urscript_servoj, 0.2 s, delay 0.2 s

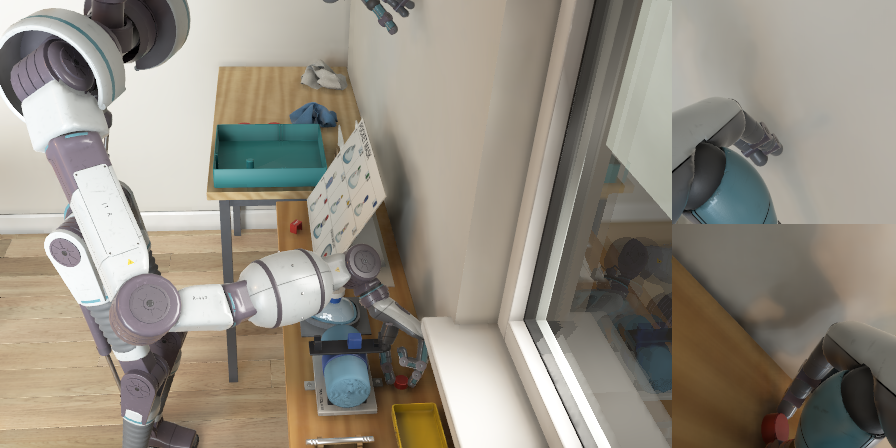R joints 44 35 -54 90 0 -78 36, 736 -286 21, 4 -53 -85, 100 2 3, 12, tips 21 34 153, 24 79 155, 9 53 90. L joints -25 147 53 129 -111 95 6, 624 168 637, 82 -6 -57, -11 -99 -4, 119, tips 21 13 152, 30 -130 154, 6 -130 154. Torso joints 560. Camera 773 -1442 1131, -14 83 -54, 98 19 4
servoj([0.7761, 0.6109, -0.9394, 1.5785, 0.0026, -1.3557, 0.6348]) # right
rq_move(230) # right
set_thumb([0.021, 0.034, 0.153]) # right
set_index([0.024, 0.079, 0.155]) # right
set_middle([0.009, 0.053, 0.090]) # right
servoj([-0.4354, 2.5638, 0.9178, 2.2501, -1.9450, 1.6549, 0.1000]) # left
rq_move(0) # left
set_thumb([0.021, 0.013, 0.152]) # left
set_index([0.030, -0.130, 0.154]) # left
set_middle([0.006, -0.130, 0.154]) # left
set_torso([0.560])

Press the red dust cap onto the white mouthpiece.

servoj([0.7918, 0.6181, -0.9283, 1.6577, 0.0210, -1.4363, 0.6167]) # right
rq_move(255) # right
set_thumb([0.021, 0.039, 0.152]) # right
set_index([0.024, 0.075, 0.154]) # right
set_middle([0.009, 0.055, 0.084]) # right
servoj([-0.4341, 2.5627, 0.9179, 2.2510, -1.9449, 1.6553, 0.0998]) # left
